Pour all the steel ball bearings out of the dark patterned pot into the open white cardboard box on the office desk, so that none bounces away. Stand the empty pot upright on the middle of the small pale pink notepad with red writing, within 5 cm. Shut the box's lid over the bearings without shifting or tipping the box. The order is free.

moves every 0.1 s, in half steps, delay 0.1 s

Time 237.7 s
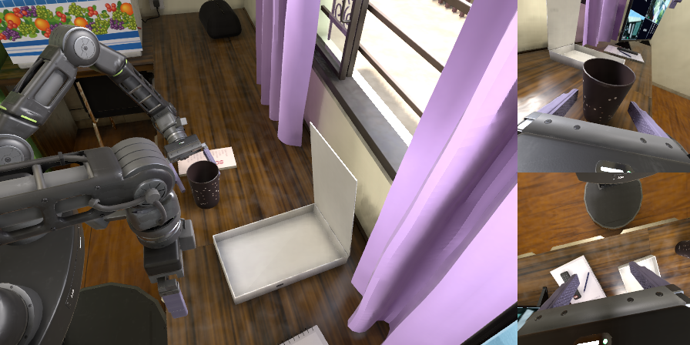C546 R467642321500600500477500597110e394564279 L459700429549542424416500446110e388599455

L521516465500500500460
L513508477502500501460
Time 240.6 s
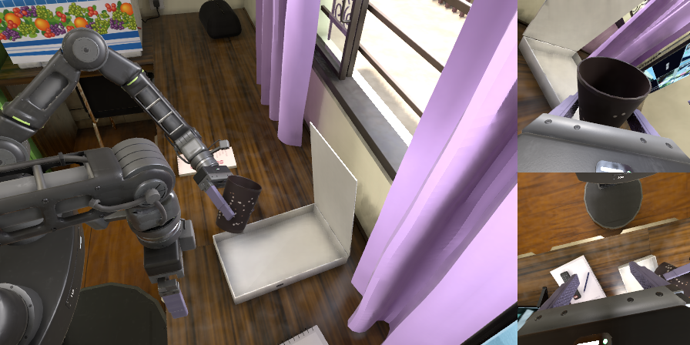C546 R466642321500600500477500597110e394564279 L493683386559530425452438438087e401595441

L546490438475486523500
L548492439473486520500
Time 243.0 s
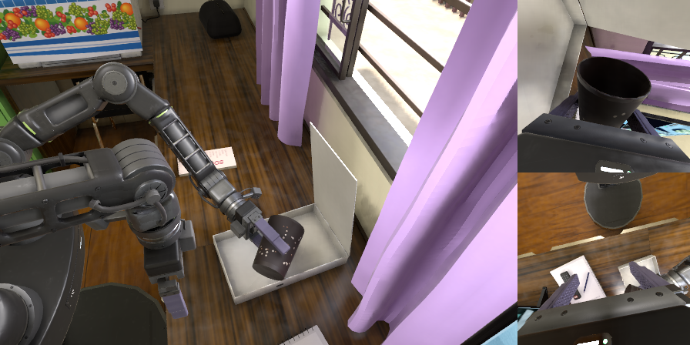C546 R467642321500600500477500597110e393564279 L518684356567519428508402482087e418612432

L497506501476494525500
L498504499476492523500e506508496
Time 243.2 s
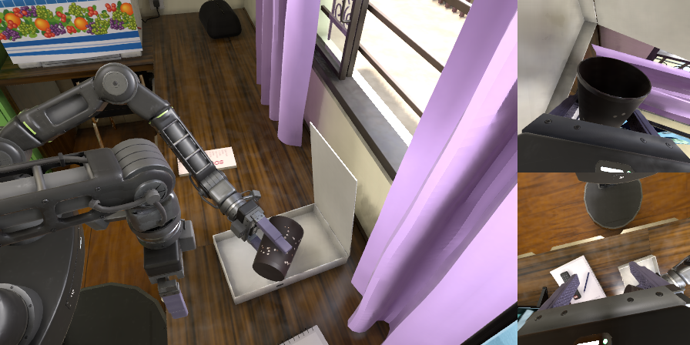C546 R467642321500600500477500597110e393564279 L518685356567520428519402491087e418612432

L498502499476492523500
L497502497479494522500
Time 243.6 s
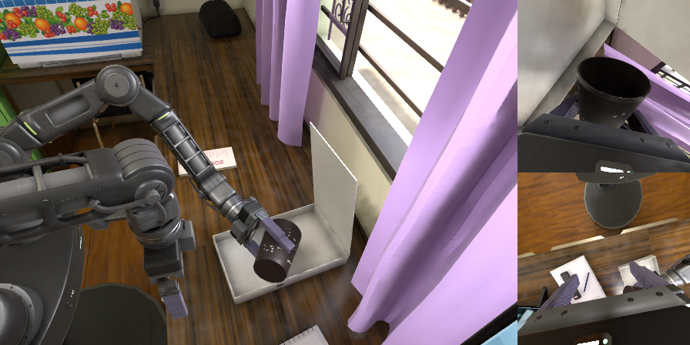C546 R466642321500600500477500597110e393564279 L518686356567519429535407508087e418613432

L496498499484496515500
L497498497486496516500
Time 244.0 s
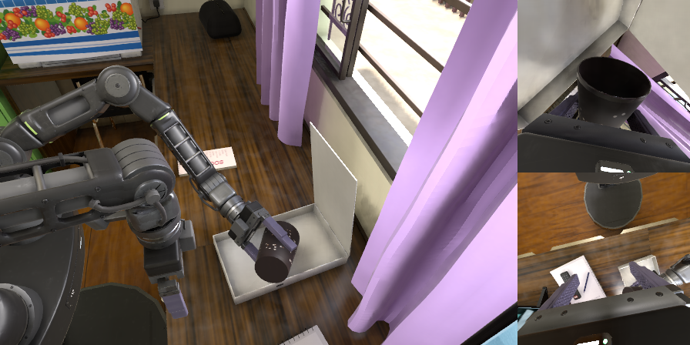C546 R467642321500600500477500597110e393564279 L518686355567519429546414520087e418614433

L496498499484496515500
L498496499486496516500
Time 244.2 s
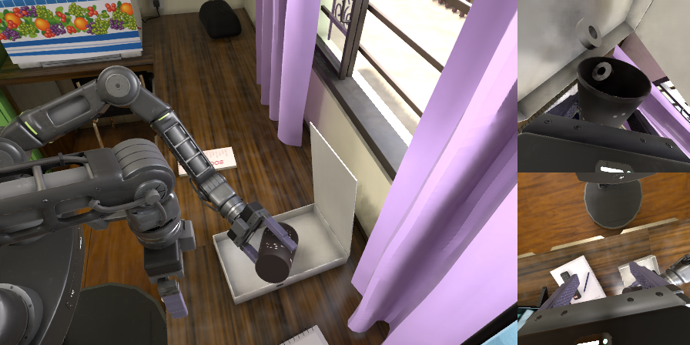C546 R467642321500600500477500597110e393564279 L518686355567519428551418526087e418615433

L498498499486496516500
L499498497486496516500
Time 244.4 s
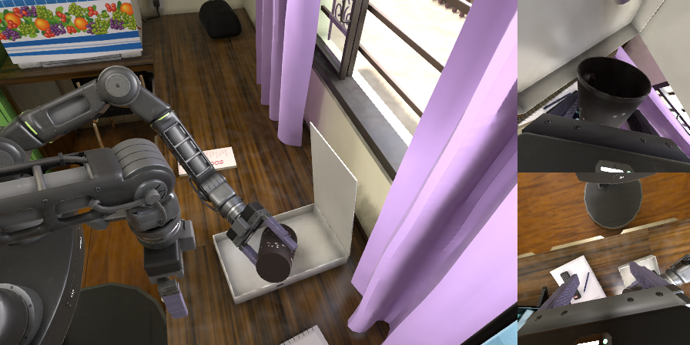C546 R467642321500600500477500597110e393564279 L518686355567519428556423532087e418615433

L496498499486496516500
L496498499486496516500
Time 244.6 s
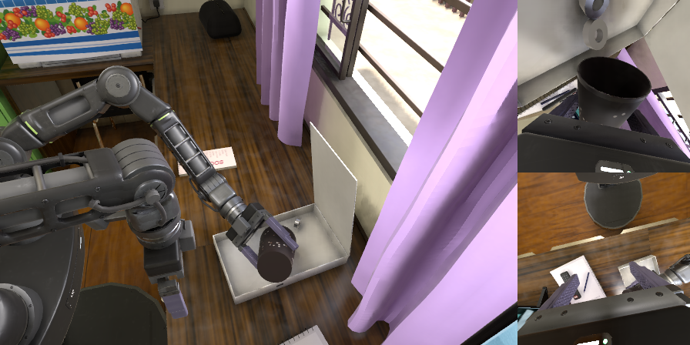C546 R467642321500600500477500597110e393564279 L518686354567519428560429537087e418615433

L496498499486496514500
L499498497490496511500
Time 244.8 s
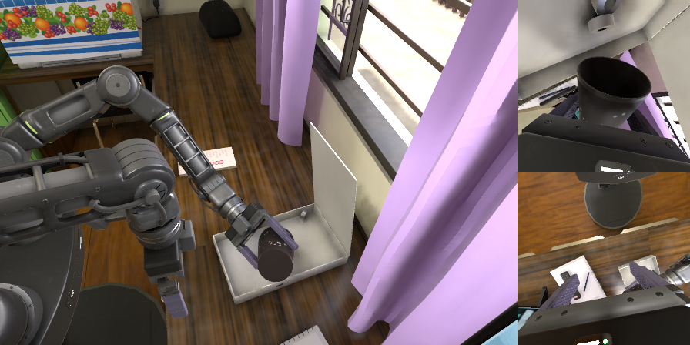C546 R466642321500600500477500597110e393564279 L517686354567519428563435542087e418615434

L499498497493498506500
hold
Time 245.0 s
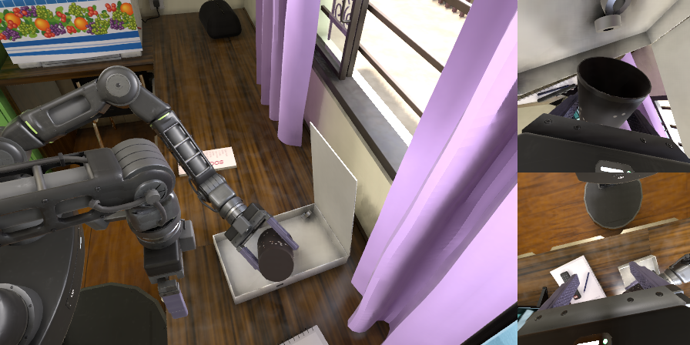C546 R466642321500600500477500597110e393564279 L517686354567519429565439545087e418616434

hold
L498492499505502493500
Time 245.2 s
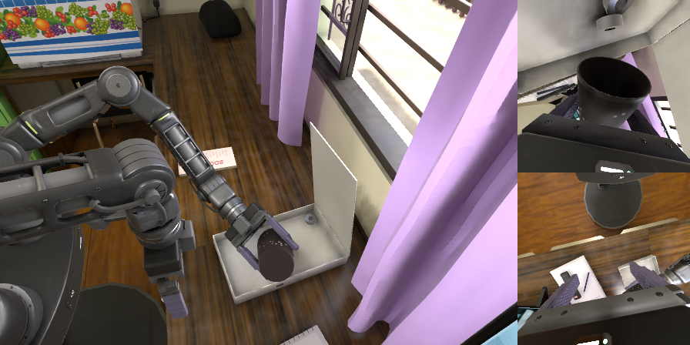C546 R467642321500600500477500597110e394564279 L517686354567519428565439545087e418616434

L498488499510504489500
L497482501517504483500
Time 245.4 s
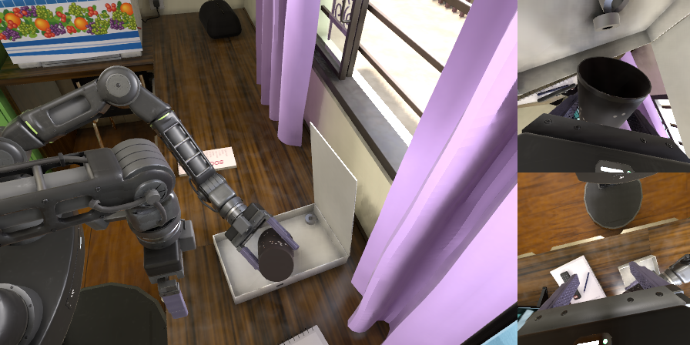C546 R467642321500600500477500597110e393564279 L518686354567519428564436543087e418616434

L497478501521504478500
L497478501522506476500
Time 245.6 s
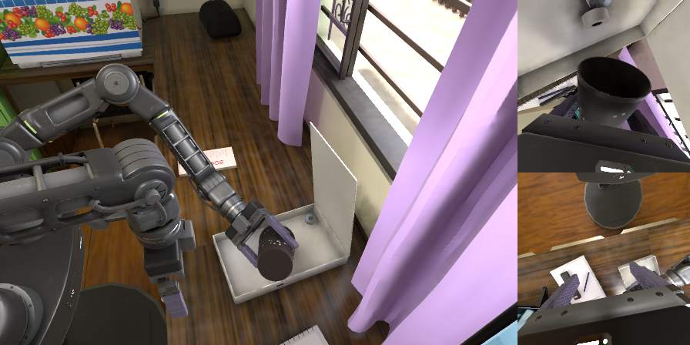C546 R467642321500600500477500597110e393564279 L518684354567519429560429537087e417614434

L497478501524508475500
L493480508524506475500
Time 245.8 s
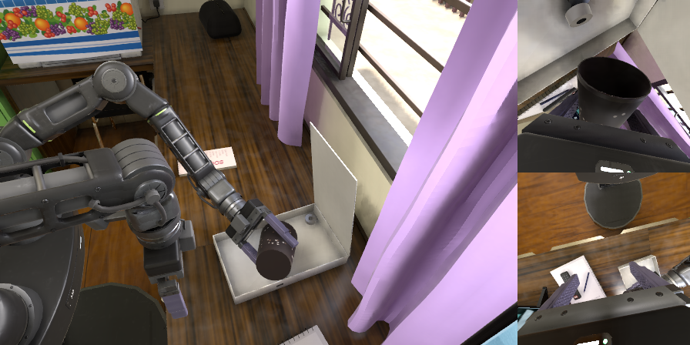C546 R466642321500600500477500597110e393564279 L517682354567519428554421529087e417612433

L487484517524504475500
L484488532526502476500
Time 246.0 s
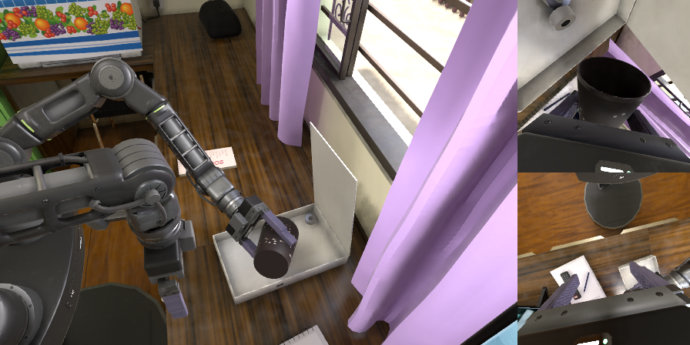C546 R467642321500600500477500597110e394564279 L517680355568519429546413520087e416610433

L478492543528502476500
L472496554527502478500
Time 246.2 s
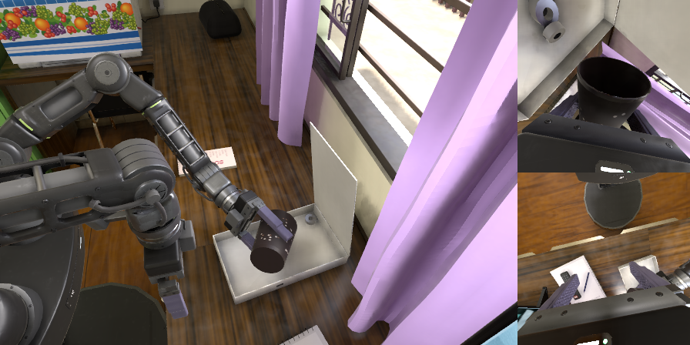C546 R467642321500600500477500597110e394564279 L515679359569521431538408510087e414607435

L469502561527500478500
L466504569527500478500e473472516
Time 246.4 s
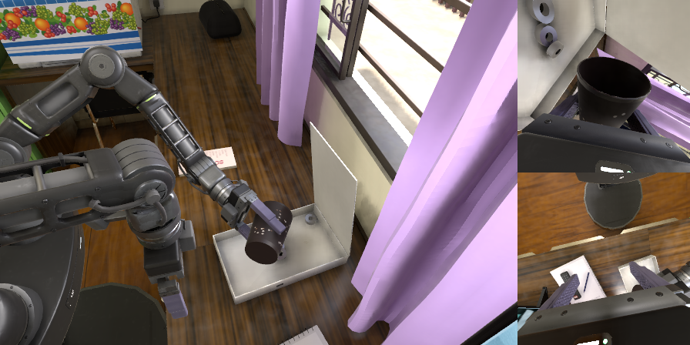C546 R466642321500600500477500597110e394564279 L512679366571522433530405500087e411604437

L463504572529500479500
L463506572528500481500
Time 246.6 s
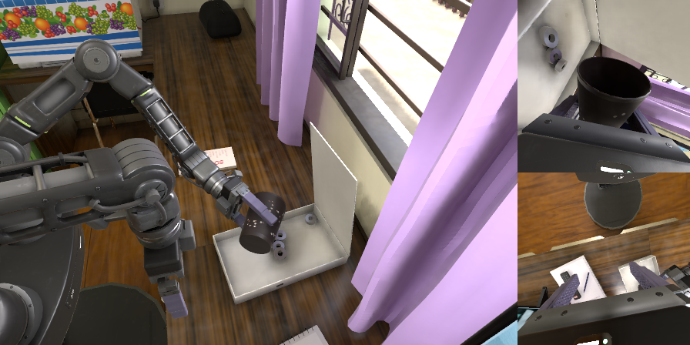C546 R467642321500600500477500597110e394564279 L508680374573523435522403490087e408601439

L462508573528498481500
L462506573530500481500
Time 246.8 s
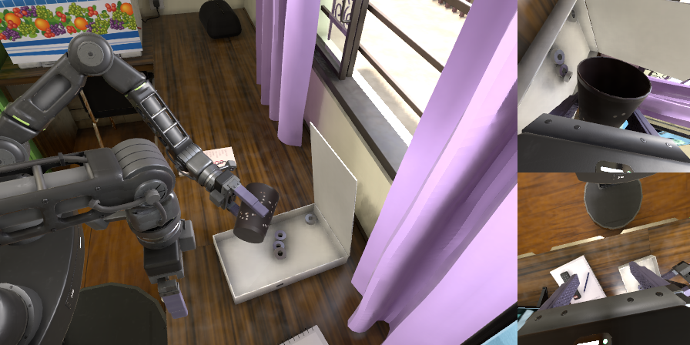C546 R466642321500600500477500597110e394564279 L504681382575525438515403479087e404598441

R500498500501500498460 L463506572532500482500
R506496507501500496460 L463506572532500482500
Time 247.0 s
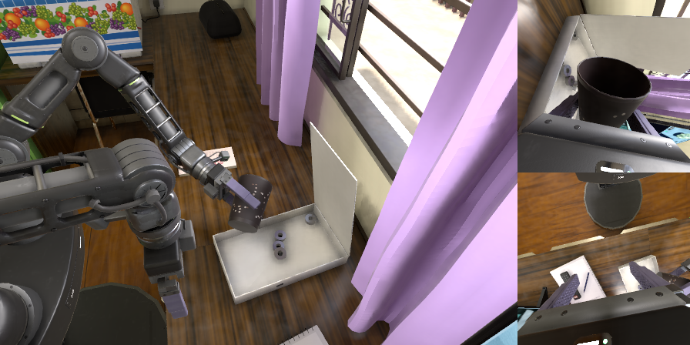C546 R467642321500600500477500597110e394564279 L500681390577527441508406467087e400595442

R516492514500500494460 L462508573530500483500
R527490525502498490500 L462506573530502483500
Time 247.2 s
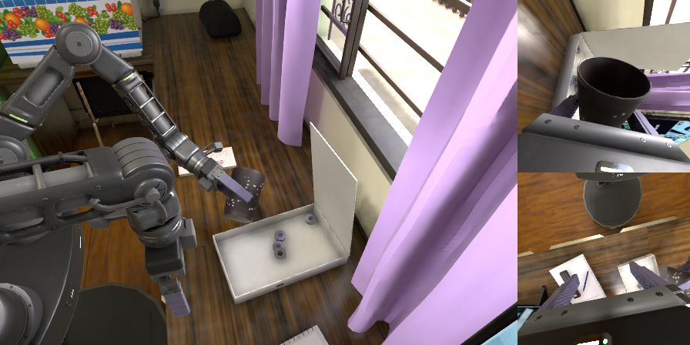C546 R468641322501600500477500597110e394564279 L496682398579528445502410456087e397593444

R539488534503498486500 L463506576532502484500
R557484547504498482460 L462506573533502487500
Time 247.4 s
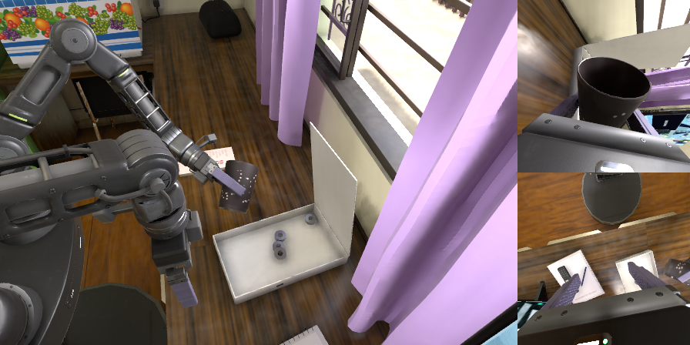C546 R471640325505600501477500597100e395564280 L492683406580530448496416446087e393592445

R571478561506496477460 L462506573533502487500
R579476568507494475460 L461506575533502487500
